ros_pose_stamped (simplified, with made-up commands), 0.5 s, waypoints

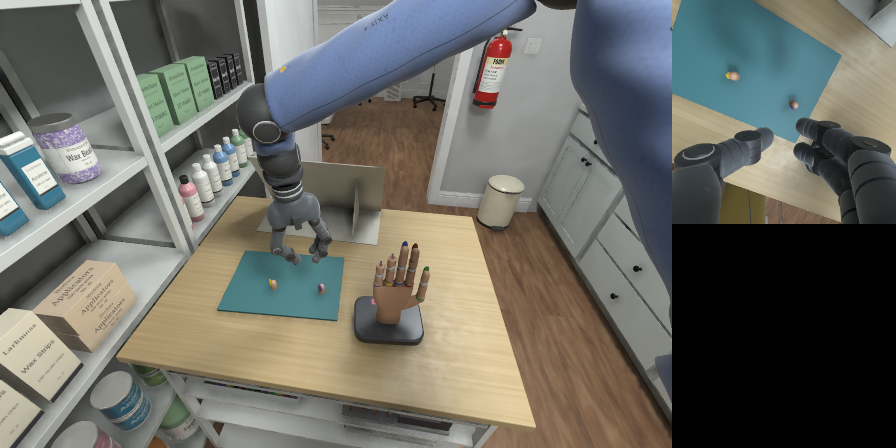R 686 55 1055, 6 -11 -99, 26 -96 12, 23, tips 0 -23 176, 15 22 178, -15 22 178. Camera 144 -5 1568, 79 -2 -62, -3 -100 0
pose: {position: {x: 0.6859, y: 0.0545, z: 1.0553}, orientation: {x: 0.989, y: 0.131, z: 0.021, w: 0.059}}
gripper: {position: 0.0226}
thumb: {thumb_x: 0.0000, thumb_y: -0.0229, thumb_z: 0.1765}
index: {index_x: 0.0152, index_y: 0.0223, index_z: 0.1780}
middle: {middle_x: -0.0152, middle_y: 0.0222, middle_z: 0.1781}

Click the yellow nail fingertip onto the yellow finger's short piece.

pose: {position: {x: 0.7230, y: 0.1581, z: 0.9611}, orientation: {x: 0.997, y: -0.028, z: 0.019, w: 0.065}}
gripper: {position: 0.0239}
thumb: {thumb_x: 0.0000, thumb_y: -0.0238, thumb_z: 0.1768}
index: {index_x: 0.0152, index_y: 0.0226, index_z: 0.1783}
middle: {middle_x: -0.0152, middle_y: 0.0227, middle_z: 0.1785}
